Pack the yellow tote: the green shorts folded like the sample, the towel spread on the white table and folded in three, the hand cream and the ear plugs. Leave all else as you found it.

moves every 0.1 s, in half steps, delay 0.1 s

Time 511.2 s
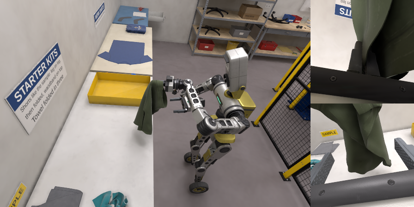C543 R553710473401507485485500599110e596741543 L513660471402512515485500401004e587667395

hold
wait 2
R500486488500500504500
R501472475499502506500
R501464468499502509500
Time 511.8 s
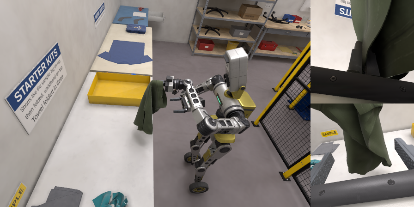C543 R553708472401505485485500599110e595740540 L513660471402512515485500401004e587667395

R500460465498502511500
R501462468498502511500e481480458
R501468472499502509500
R500482484500502504500
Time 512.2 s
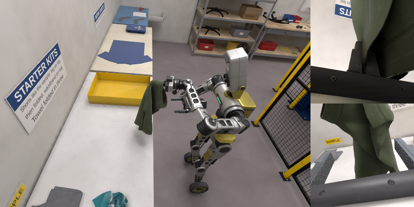C543 R553700465401498487487500599110e591737531 L513660471402512515485500401004e587667395

R501494494
hold
R500500500
hold
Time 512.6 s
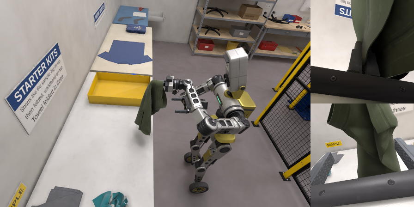C543 R553698463401497488488500599110e591737530 L513660471402512515485500401004e587667395

hold
hold
hold
hold
hold
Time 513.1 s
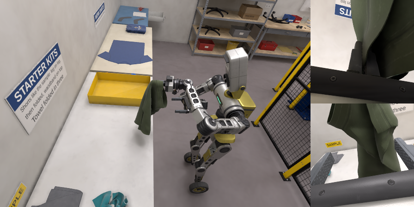C543 R553698463401497488488500599110e591737530 L513660471402512515485500401004e587667395

hold
hold
hold
hold
